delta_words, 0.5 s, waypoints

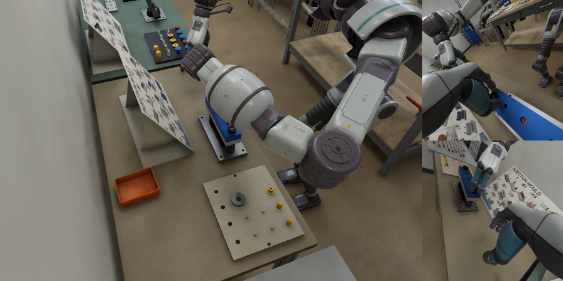R -49 746 1072, -1 100 0, -43 -1 -90, 67, tips 21 14 153, 33 102 155, 9 102 154. L 6 743 853, 0 100 1, -17 1 -99, 14, tips 30 -42 152, 34 -82 155, 7 -72 152. Base. Camera 885, 0 76 65, 100 0 0

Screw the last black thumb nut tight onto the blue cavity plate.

R right 2 up 1 tipaway 0 open 1t500500500i500499500m500500500 L right 4 up 1 away 1 cw 2 close 14t482472488i497522492m502506497 B500500500
